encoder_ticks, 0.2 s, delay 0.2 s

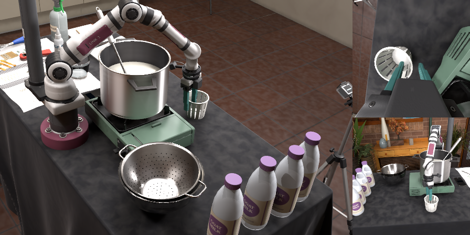R joints 21 46 87 -8 50 37, 454 -163 69, 10 2 -100, -96 -26 -10, 40. Camera -521 -1207 1044, 53 61 -59, 79 -61 7
2292,2568,3035,1953,2617,2469,40

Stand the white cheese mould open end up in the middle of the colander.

2292,2568,3035,1953,2617,2469,0
